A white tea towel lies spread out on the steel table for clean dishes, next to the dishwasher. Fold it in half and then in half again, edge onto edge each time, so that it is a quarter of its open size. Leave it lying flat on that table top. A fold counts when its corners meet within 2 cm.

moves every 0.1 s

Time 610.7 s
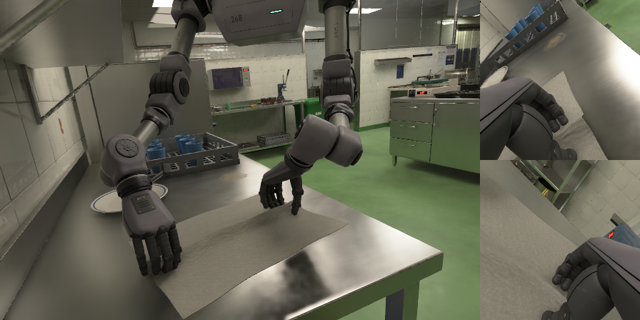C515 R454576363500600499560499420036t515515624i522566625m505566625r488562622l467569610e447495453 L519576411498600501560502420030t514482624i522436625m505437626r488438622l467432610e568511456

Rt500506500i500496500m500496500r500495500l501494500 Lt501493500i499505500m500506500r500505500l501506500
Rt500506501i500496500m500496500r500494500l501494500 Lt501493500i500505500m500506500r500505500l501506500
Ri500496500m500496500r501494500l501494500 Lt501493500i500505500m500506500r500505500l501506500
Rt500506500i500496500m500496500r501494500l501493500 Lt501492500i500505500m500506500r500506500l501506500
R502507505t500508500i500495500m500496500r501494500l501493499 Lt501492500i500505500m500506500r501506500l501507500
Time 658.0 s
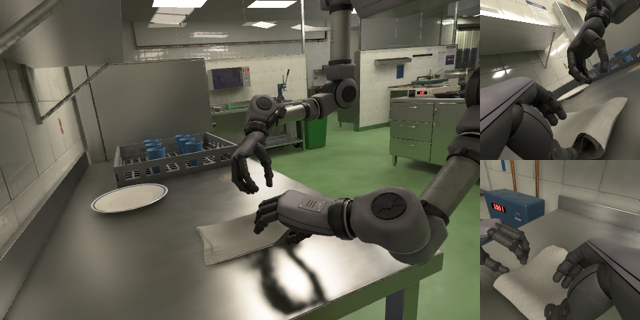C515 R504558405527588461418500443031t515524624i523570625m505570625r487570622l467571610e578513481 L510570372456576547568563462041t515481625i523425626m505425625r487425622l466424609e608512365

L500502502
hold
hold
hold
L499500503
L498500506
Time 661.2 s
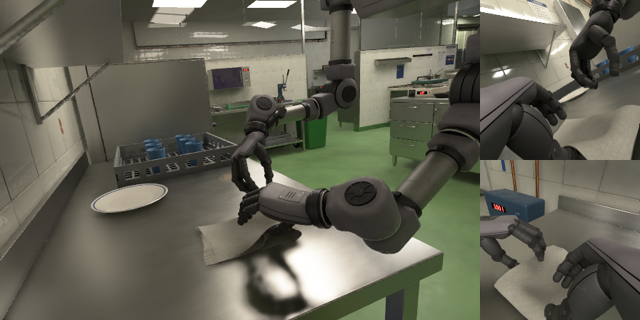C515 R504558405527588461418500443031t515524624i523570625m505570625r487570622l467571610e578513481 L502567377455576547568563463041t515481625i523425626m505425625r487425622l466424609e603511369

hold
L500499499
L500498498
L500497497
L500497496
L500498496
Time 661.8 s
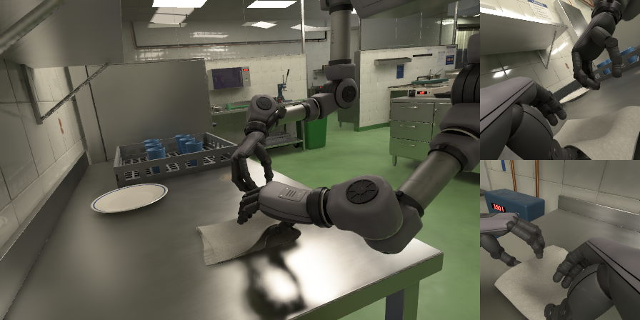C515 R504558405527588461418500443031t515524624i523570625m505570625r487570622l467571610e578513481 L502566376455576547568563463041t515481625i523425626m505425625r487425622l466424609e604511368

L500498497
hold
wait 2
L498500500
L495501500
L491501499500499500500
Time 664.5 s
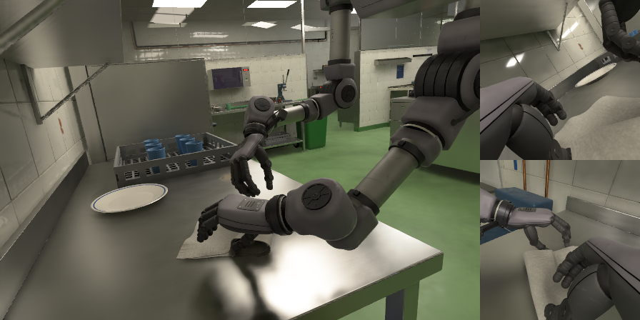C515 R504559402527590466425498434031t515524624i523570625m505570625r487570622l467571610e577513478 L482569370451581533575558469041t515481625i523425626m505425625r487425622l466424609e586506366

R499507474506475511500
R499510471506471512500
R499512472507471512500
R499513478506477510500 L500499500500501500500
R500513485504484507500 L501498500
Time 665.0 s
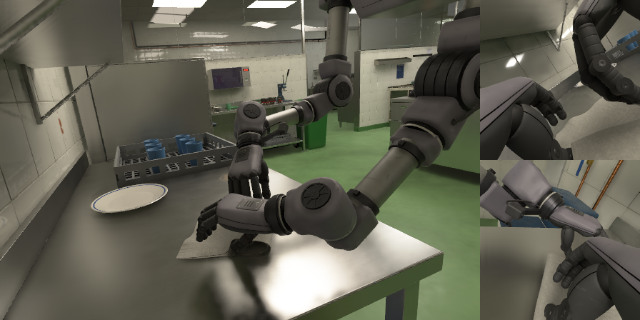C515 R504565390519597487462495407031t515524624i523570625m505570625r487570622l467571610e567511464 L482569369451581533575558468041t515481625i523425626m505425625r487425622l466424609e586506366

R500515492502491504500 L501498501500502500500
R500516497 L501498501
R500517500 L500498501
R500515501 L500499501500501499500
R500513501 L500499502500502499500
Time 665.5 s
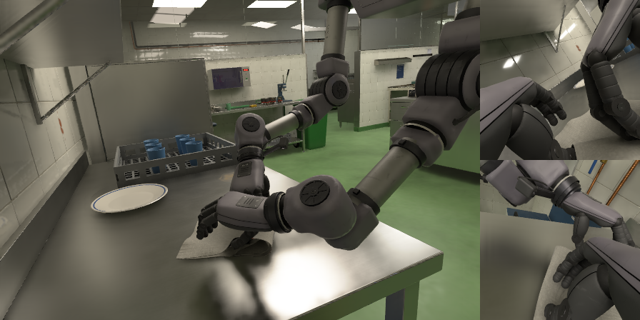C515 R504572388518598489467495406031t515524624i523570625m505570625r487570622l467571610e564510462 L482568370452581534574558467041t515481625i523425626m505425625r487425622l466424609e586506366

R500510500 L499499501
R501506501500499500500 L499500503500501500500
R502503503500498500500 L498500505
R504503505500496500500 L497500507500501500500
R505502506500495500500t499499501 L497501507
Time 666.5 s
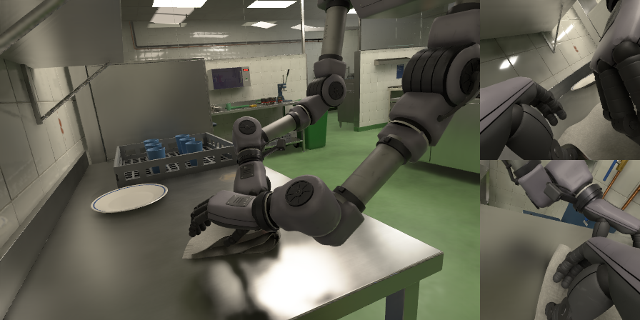C515 R506574392519598491481494402029t515526624i523570625m505570625r487570622l467571610e562510464 L478569373453581535574558465041t515481625i523425626m505425625r487425622l466424609e581504366

Rm500500501 L499500500
Rt499495501
Rt499495501
hold
Rt499495500
R503503502t499494500
R503503504501499500500m500501500 L500500501
R503503505501497500500 L499501502
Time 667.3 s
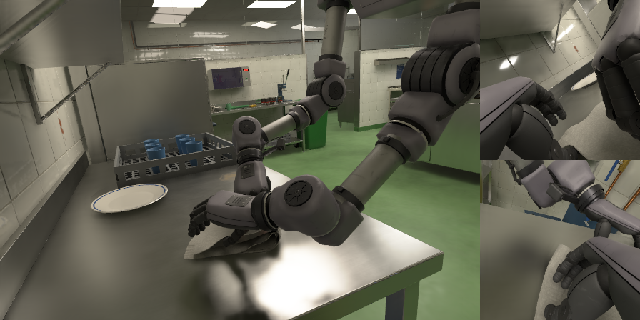C515 R506574393519598491482495402031t515523624i523570625m505569625r487570622l467571610e562510464 L478569373453581535574558465041t515481625i523425626m505425625r487425622l466424609e580503366

R504502508500495499500 L498501503
R504502510500494499500 L498501504
R505502511500494500500t499496501m500501500 L498501504
R504502511500494500500 L497501503
R504502511500494500500 L497500503
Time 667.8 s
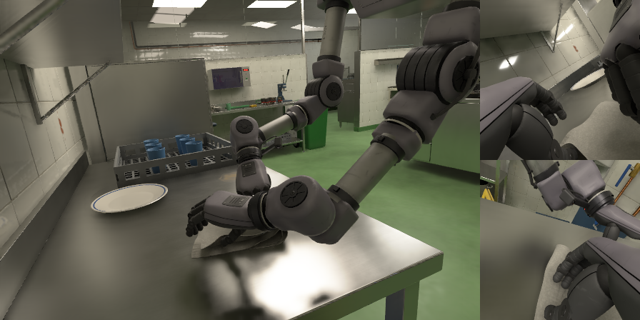C515 R508574397520598493492495400032t515523625i523570625m505570625r487570622l467571610e561510467 L477569375453581535574558465041t515481625i523425626m505425625r487425622l466424609e578502367

R503502511500494499500t500497500 L497500503
R503502510500494499500m500501500 L497501503
R503502510500494500500 L496501502500499500500
R503502510500494500500t500497501 L496501502499498500500
R503502510500495500500t500503500i500499500m500499500r500497500l501497500 L496501501498498500500
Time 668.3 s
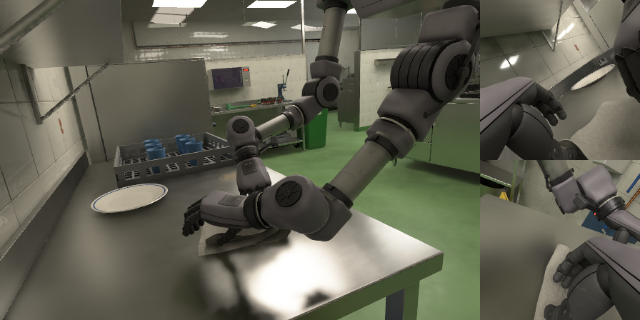C515 R508574402521598495502495400032t515523624i523570625m505570625r487570622l467570610e560510469 L475570376453581534574558466041t515481625i523425626m505425625r487425622l466424609e576501367

R502502509500495499500t501508499i500497500m500498500r500495500l501495500 L496500501499498500500
R502502508500495499500t501511497i500495499m500497499 L496500500499498500500
R501502507500496500500t500506499r500496500l501497500 L496500501499498500500
R502501505500497500500t499501500i500498500m500498500r500497500l501497500 L497500500499498500500
Rt499497501i500501500
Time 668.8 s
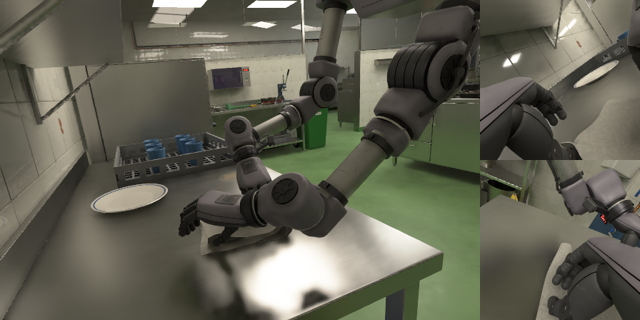C515 R509574405521598497509495401018t516533623i522565625m505567625r488563622l468564610e558510471 L473569376452582531575557467041t515481625i523425626m505425625r487425622l466424609e575501368

Ri500501501r500498500
Rt500496501m500499500l500499500
R500501501t500496501
R500500501r500499500l500499500 Lt500497500i500503500m500502500r500502500l500502500
R500495501 L501501500t500494500i499506500m500505500r500505500l501504500
R499489502 L502501499i499506500r500505500l501504500
R498485503 L502501499t500495500i499507500m500505500r500505500l501505500
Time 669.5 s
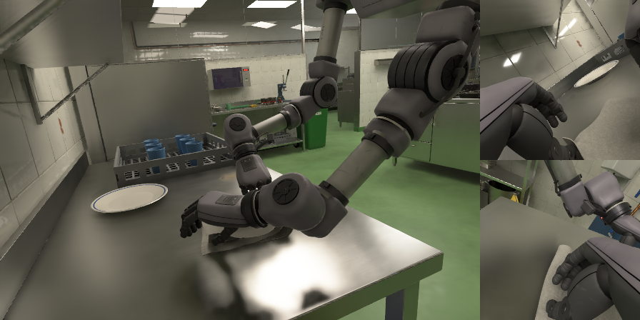C515 R509572406521598497509495401023t515529624i522566625m505566625r488561622l469562610e559510471 L473570376452582531575557467032t515477625i523430626m505429625r487429622l467427609e576501368

R497485504t500496501i500503500m500502501r499508500l499507500 L502501499t500495500i499507500m500505500r500505500l501505500
R495488507t500495501i500504500m500504501r499509500 L502501499t500495500i499507500m500505500r500505500l501505500
R492493511l499507500 L503502498t500495500i499507500m500505500r500505500l501505500
R489496514 L502502499t500495500i499507500m500505500r500505500l501505500
R488498516 L502502499t500495500i499507499m500505500r500505500l501505500
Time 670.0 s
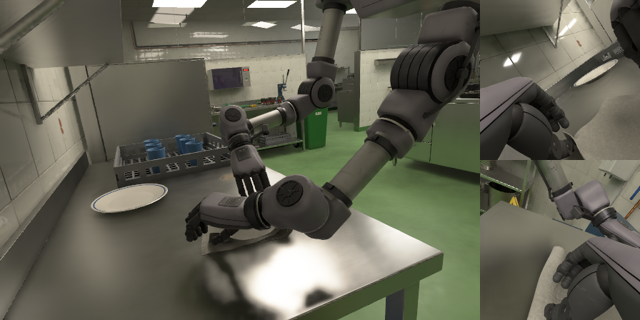C515 R505567410521598497509495401031t515524625i523570625m505570626r487570622l467570610e557510474 L474570375452582531575557467016t515470625i521441626m505437625r488436622l468435609e576502368

R490501514 L502502499t500495500i499507499m500505500r500505500l501505500
R493505511 L503502499t500495500i499507500m500505500r500505500l501505500
R495508507 L503502499t500495500m500505500r500506500l501506500
R496511505 L503501499t500494500i499506499m500505500r501506500l501506500
R498512503 L503501498t500494500m500505500r501506500l501506500
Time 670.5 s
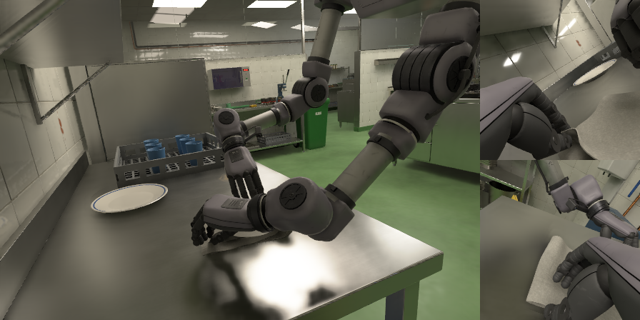C515 R501570415521598497509495401032t515524625i523570625m505570626r487570622l467571610e553509477 L475571375452582531575557467001t515463625i521449626m505444625r489445622l470444610e577502368

R499512501 L503502498t500493500m500505500r501506500l501506500
R500511500 Lt500491499m500505500r501506500l501506500
R500508500 Lt500495499i500503499m500505500
R500505500 L500500500t501487496i499507498m500502499
Lt503474490i499514494m500505497
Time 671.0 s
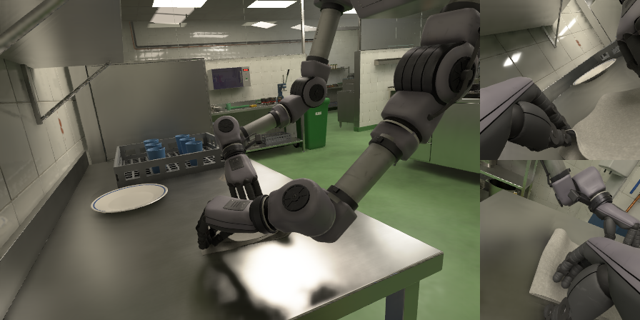C515 R501575415521598497509495401032t515524625i523570625m505570626r487570622l467571610e552509477 L476572374452582531575557467000t515460626i521449626m505451626r489452622l472451610e578502368

L500500500t505462482i498520491m500507495
L498500499t506462481i498522490m500508495
L497500499
L496499499m500509495
L496499499
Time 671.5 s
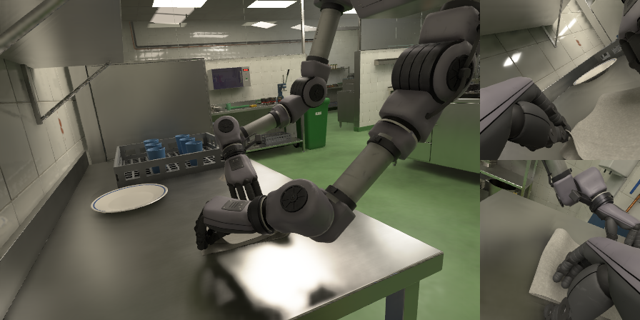C515 R501575415521598497509495401031t515524625i523570625m505570625r487570622l467571610e552509477 L475572374452582531575557467000t513455624i521449626m505450625r489453622l472451610e576502367

L496499499
L497499499
L498499499
hold
Rm500500499
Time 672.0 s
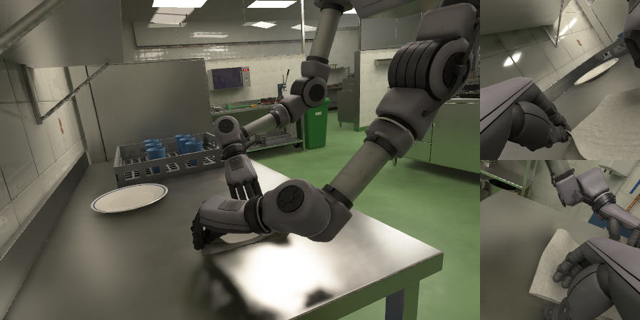C515 R501575415521598497509495401032t515524625i523570625m505570625r487570622l467571610e552509477 L474571373452582531575557467000t513455624i521449626m505450625r489453622l472451610e575501367

hold
hold
hold
Rm500499501
L500501500
L500502499
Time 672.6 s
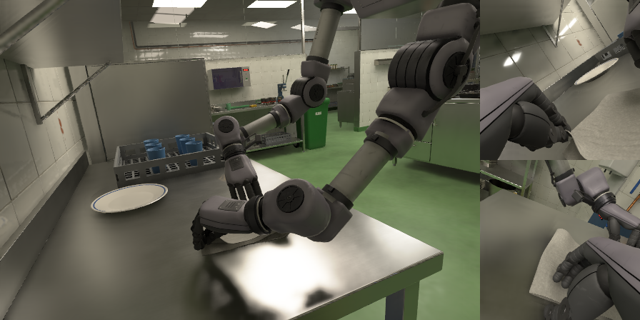C515 R501575415521598497509495401032t515523625i523570625m505570625r487570622l467571610e552509477 L474571373452582531575557467000t513455624i521449626m505450625r489453622l472451610e575500367

L500502499
L500503498
L500503497
L499503497
L499502498t506468484i498519492m500508496r500499500l500499500
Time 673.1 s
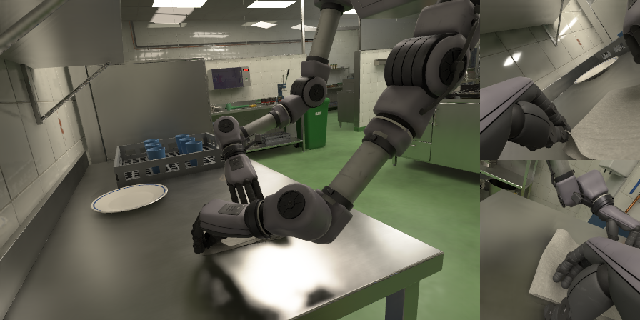C515 R501575415521598497509495401031t515523625i523570625m505570625r487570622l467571610e552509477 L474573372452582531575557467000t513455624i521449626m505450625r489453622l472451610e572499365

L499500499t504488494i500505497m500495500r499489501l498492501
L498498500t502515500i502483501m500482500r498478501l495477501
L498498499t501527501i503473501m500474500r497470501l495475500
L498498499t503529501i502477500m500480501r498480499l497484499
L499498498t501520500i501486499m500489500l499493499
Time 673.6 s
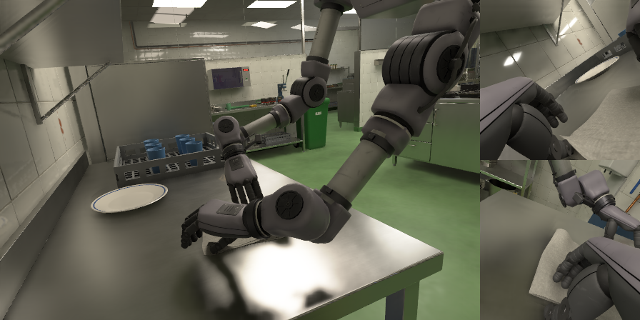C515 R501575415521598497509495401031t515523625i523570625m505570625r487570622l467571610e552509477 L473572372452582531575557467028t514472625i523430627m505428626r487427623l467428610e571498365

L500499497t501511499i500496498l499495499
L501500495t500509499i500498499
L501499494
L502499493t499507500
R500498500m500501500 L503499493
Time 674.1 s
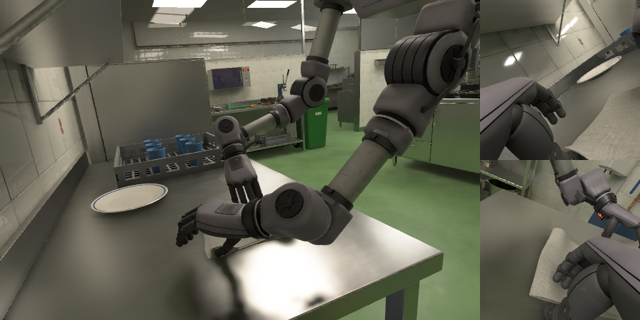C515 R501575415521598497509495401031t515523625i523570625m505569625r487570622l467571610e552509477 L473571369452582531575557467048t516485623i523422625m505422626r486422622l465422609e572498364

R500493500 L502498493t498504501
R500488500 L502497494
R500482500 L502495495
R501479500500502500500 L503493496t499500501
R501479500500506499500 L504490497t500497500
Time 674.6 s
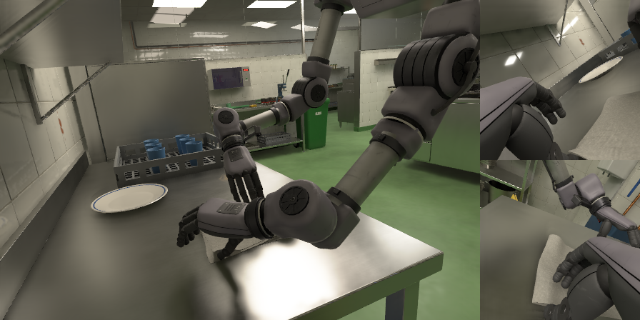C515 R501569415521598497509495401032t515523625i523570625m505570625r487570622l467571610e554509478 L474570366452582531575557467052t514489624i523422625m505422626r486422622l465422609e576501363

R502479501500511497500 L506488498t501496500
R503479502499518496500 L508487500t501496500
R504480503499523496500 L509485501
R505482503499525496500 L512484502t500499500
R504484502499523496500 L513483501
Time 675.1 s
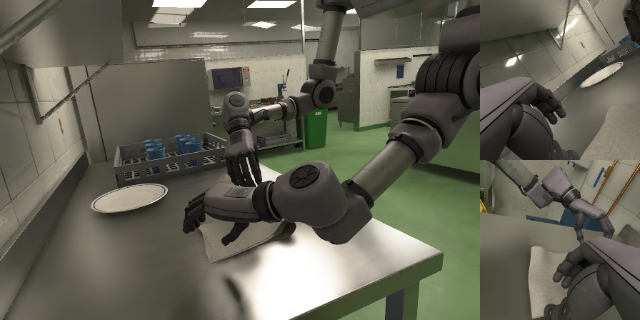C515 R502558416524597490480495402032t515523625i523570625m505570625r487570622l467571610e563511485 L478563366452582531576557467047t515484625i523422625m505422626r486422622l465422609e586506365

R503488501499518497500 L515481502
R502493501499512498500 L514484503
R500497500 L508491502
R500499500
R499499499500500500500 L499499500
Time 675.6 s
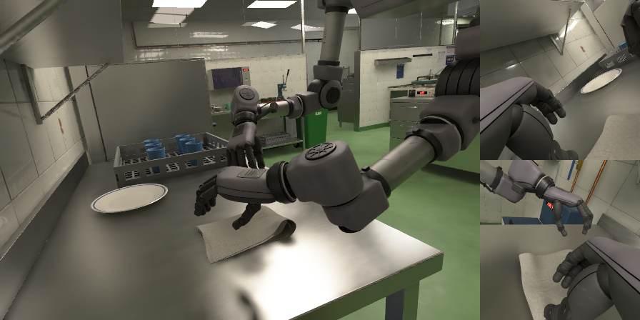C515 R503554416525595483458495410032t515523625i523570625m505570625r487570622l467571610e568512488 L484556367452582531575557467047t515484625i523422625m505422626r486422622l465422609e595509366

hold
hold
R503498507499502500500t500498500i500502500m500502500r500502500l499503500 L505500503501497496500
R507495515498505500500t500494500i501506500m500506500r499506500l499506500 L512501507501494492500
R513492527497509499500t500491500i501509500m500509500r499509500l498509500 L523503514502489486500
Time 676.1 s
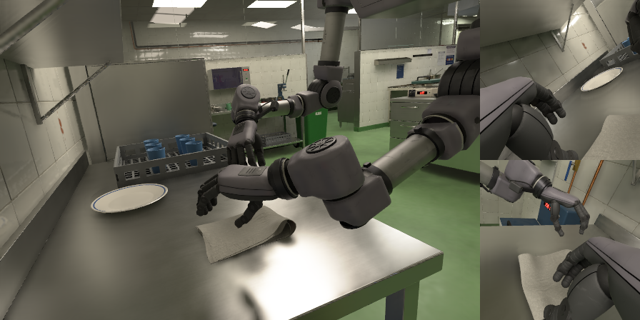C515 R504552419524595481455493411036t515521625i523572625m505573625r487573622l466574610e570512491 L486556368455584530580553471047t515484625i523422625m505422626r486422622l465422609e598510368

R517488535496512499500t500489500i501510500m500510500r499510500l498508500 L531503519503486482500
R520485542494514499500t500489500i501511500m500510500r499511500l498507500 L537503522504483479500
R522484545494515498500t500489500i501511500m500511500r499511500l499507500 L540504523504481477500
R522485544494514498500t500492500i501508500r499508500l498509499 L541506522504480476500
R519486539494513499500 L538506520504482478500
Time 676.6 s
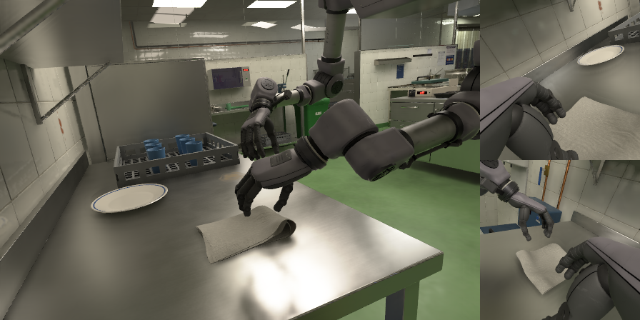C515 R513545439520592467435488425069t515505625i524589625m505589626r485589622l463588609e582502521 L505558380480594526598521501047t515484625i523422625m505422626r486422622l465422609e616513380

R515489529495510499500 L532506516503486483500
R510493519497507499500m500501500 L525508513502491488500
R504496509 L516510509
R501499503 L510511507500499497500
L508513505499500499500
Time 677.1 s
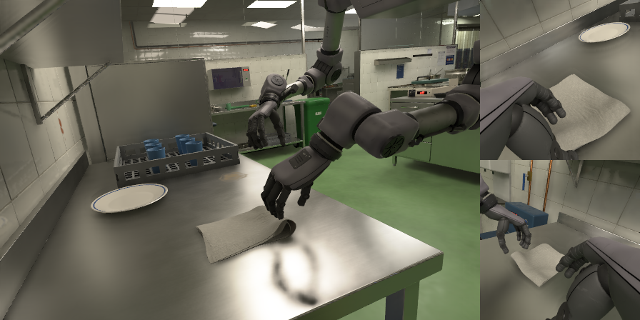C515 R517541448517590460427485434072t515503625i524590625m505591625r485590622l463590609e586492536 L517563387494596528599502516047t515484625i523422625m505422626r486422622l465422609e624512389

L506514504
L507515504499500500500
L506515503499499500500
L506515502499499499500
L506514502
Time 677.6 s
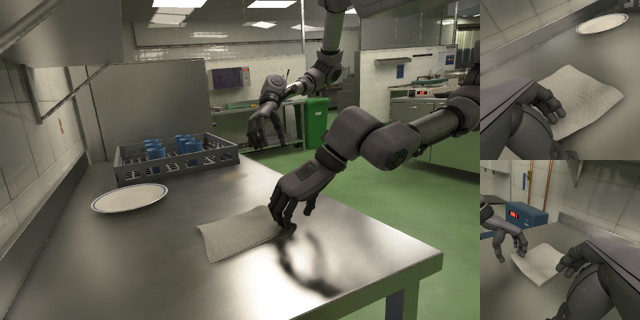C515 R517541448517590461427485433072t515503625i524590625m505591625r485590622l463590609e586492536 L520570389494596526599502517047t515484625i523422625m505422626r486422622l465422609e626511391

L505512502499500500500
L505510502499500500500
L503506502
L502504501
L502501500
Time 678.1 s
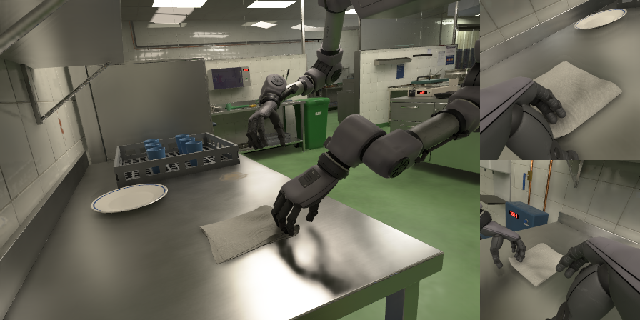C515 R517541448517590461427485433072t515503625i524590625m505591625r485590622l463590609e586492536 L522574389494597525598502517047t515484625i523422625m505422625r486421622l465422609e627511391

L501498500m500501500
L501491500501500499500
L501482499502500500500
L502474498
L502470498501501501500
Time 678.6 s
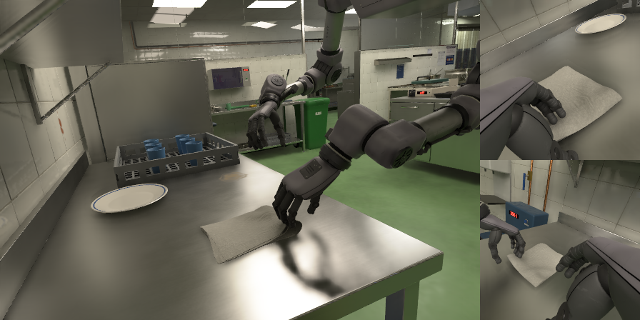C515 R517541448517590461427485433072t515503625i524590625m505591625r485590622l463590609e586492536 L523568389494596527599502517047t515484625i523422625m505423625r486422622l465422609e628511392

L502472499501501501500
L502480499
L501489500501501500500
hold
L499499500
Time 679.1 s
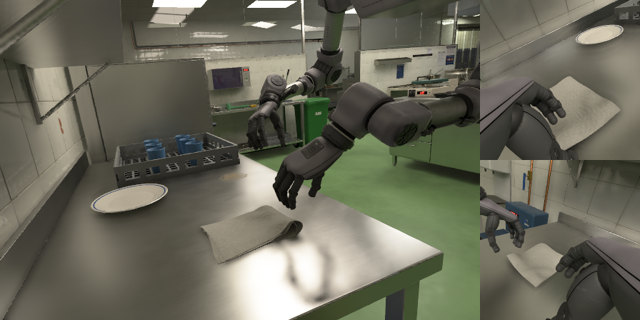C515 R517541448517590461427485433072t515503625i524590625m505591625r485590622l463590609e586492536 L523559389493596528599502516047t515484625i523422625m505423625r486422622l465422609e630510392

hold
L498500499500500501500t500502500i500499501m500498500r500498500l500498500
L491500495501501503500t500505500i500495501m500494500r500495500l499495500
L481500490501502506500t500508500i501492500m500491500r499492500l499493500
L468500483502504510500t500508500i501492500m500492500r499492500l499493500
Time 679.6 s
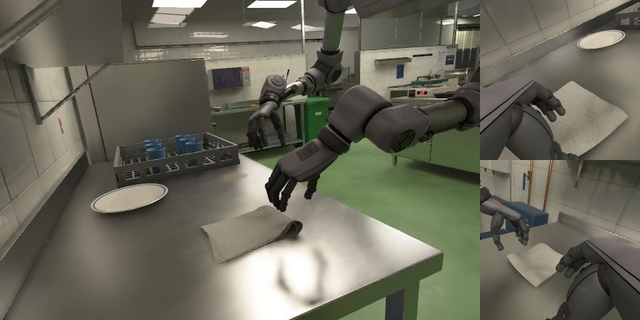C515 R517541448517590461427485433072t515503625i524590625m505591625r485590622l463590609e586492536 L518558386488595529599508514060t515490625i524416626m505415625r486416622l464415609e628511389

L457500478502506513500m500495500
L452500475502505512500
L452500476501503510500l500499500
L452503477
L454506478500500502500
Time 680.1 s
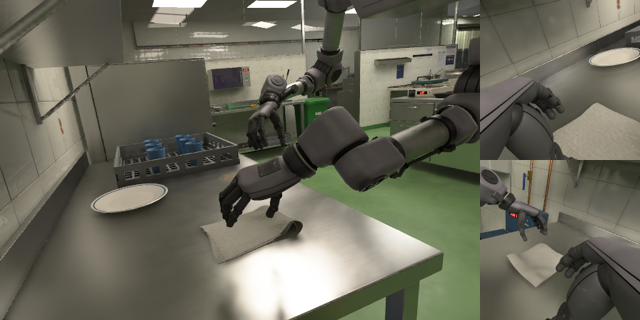C515 R517541448517590461427485434072t515503625i524590625m505591625r485590622l463590609e586492536 L496559374476591532597523507067t515494625i524412626m505412625r486412622l463412609e609512374

L454511478
L457515479
L464517483
L474517488
L485517493
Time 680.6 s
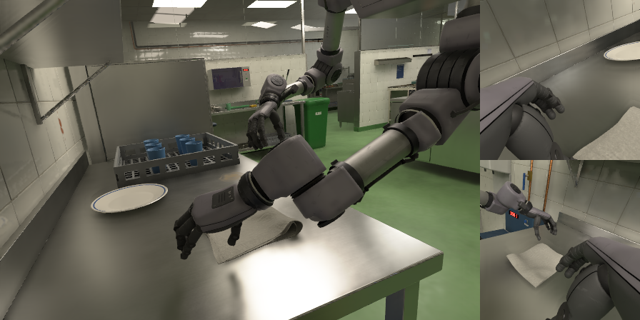C515 R517541448517590461427485434072t515503625i524590625m505591625r485590622l463590609e586492536 L476566364475591533597524507067t515494625i524412626m505412625r486412622l463412609e586506364

L492516497
L495515499
L497512500
L498507500
L499503501
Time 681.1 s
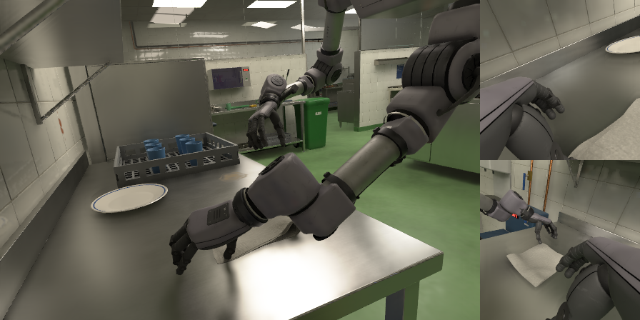C515 R517541448517590461427485433072t515503625i524590625m505591625r485590622l463590609e586492536 L474573363475591532597524507067t515494625i524412626m505412625r486412622l463412609e579502363

L500502503
L500501504
L501501505
L501501505t500501500
L501501505
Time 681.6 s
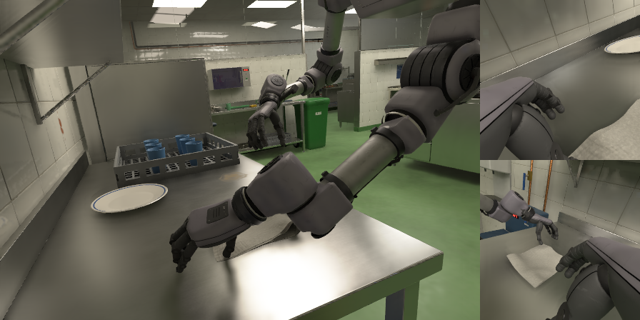C515 R517541448517590461427485433072t515503625i524590625m505591625r485590622l463590609e586492536 L473573364475592532597523507066t515494625i524412626m505412625r486412622l463412609e579502364

L500501504
L500499502
L501496501
L503487501t500501499
L505479501
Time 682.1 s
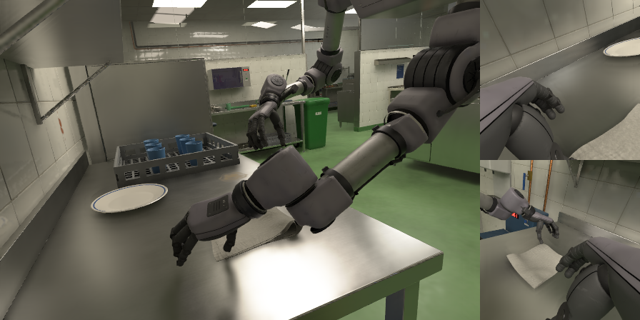C515 R517541448517590461427485433072t515503625i524590625m505591625r485590622l463590609e586492536 L474569365475592532597524507067t515495624i524412626m505412625r486412622l463412609e581504365

L506476500
L506478500t500500501
L504486500t500500501
hold
hold
hold
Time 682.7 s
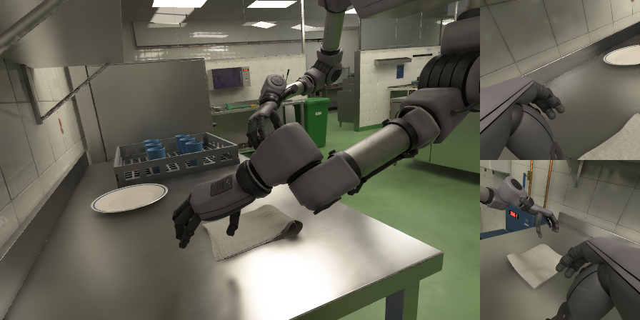C515 R517541448517590461427485433072t515503625i524590625m505591625r485590622l463590609e586492536 L476562366475591532597524507068t515495625i524412626m505412625r486412622l463412609e587506365

hold
R494503491501501500500
R487507479503501500500 L499500500
R477512463505502501500
R469517451506502501500 L499500499
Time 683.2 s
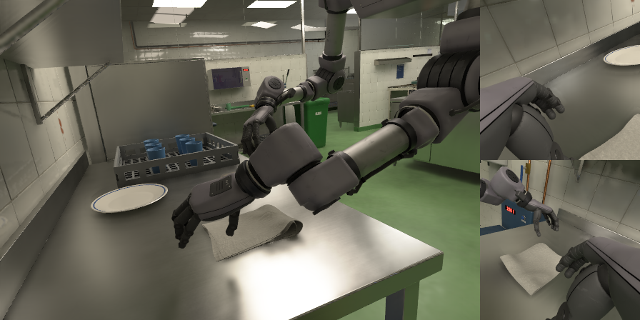C515 R511545438516592465426488434072t515503625i524590625m505591625r485590622l463590609e584500524 L476562366475591532597524507068t515495625i524412626m505412625r486412622l463412609e587506365

R462521440507503500500 L500501499
R459524435508503500500 L499502499
R460525438508503501500 L498504499
R463526444508502501500 L497507499
R469526455506501501500 L496511499
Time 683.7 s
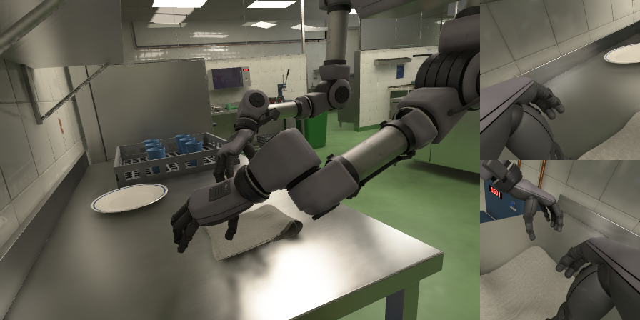C515 R493558406515596476423496436072t515503625i524590625m505591625r485590622l463590609e572513481 L475564365475591532597524507068t515495625i524412626m505412625r486412622l463412609e585506365

R475526467504501501500 L495514499
R484526484 L495514500
R490526494501501501500 L497514501
R494524500 L498512500
R496521501 L499510500
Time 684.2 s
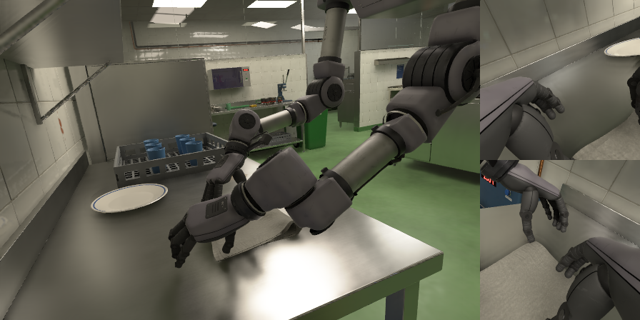C515 R486571399514597479423497437072t515503625i524590625m505591625r485590622l463590609e563511470 L473571365475591532597524507068t515495625i524412626m505412625r486412622l463412609e580503364

R497515501 L500507500
R499510502 L500505501
L500503502
R500502501 L500501503
L500501504
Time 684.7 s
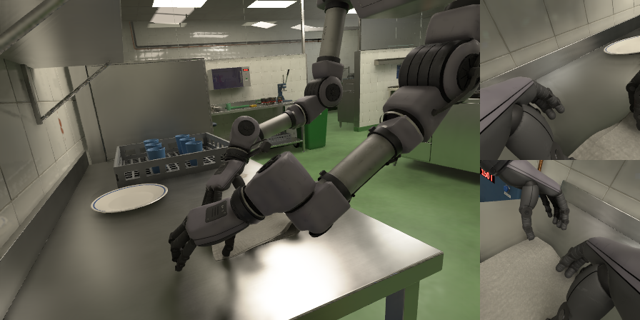C515 R486574399513597479423497437072t515503625i524590625m505591625r485591622l463590609e562510469 L473573365475591532597524507067t515495625i524412626m505412625r486412622l463412609e578502365

L500501505
L500501505
Rr500501500 L500501505t500499499
L500501504
hold
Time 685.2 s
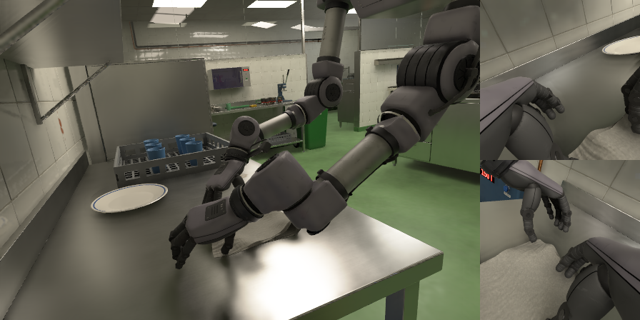C515 R486574399513597479423496437072t515503625i524590625m505591625r485591622l463590609e562511469 L472573367476592532597523507066t515493624i524412626m505412625r486412622l463412609e578502366

L500499502t499501500
L501497501
L501492501
L501486499
L501481499
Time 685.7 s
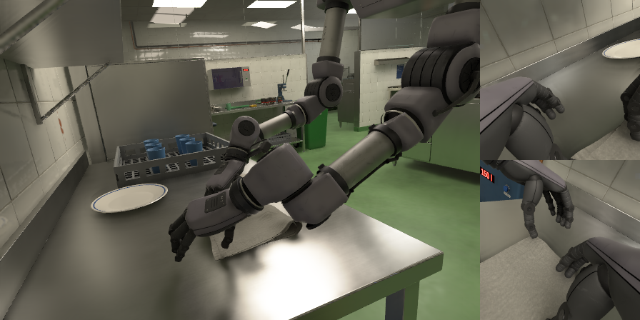C515 R486574399513597479423496437072t515503625i524590625m505591625r485591622l463590609e562511469 L473569367475592532597524507067t514495624i524412626m505412625r486412622l463412609e580503366

R501500500 L503480499
R501495501 L507479498
R502489501 L513481496
R503482501 L519481494
R505477502 L524481494
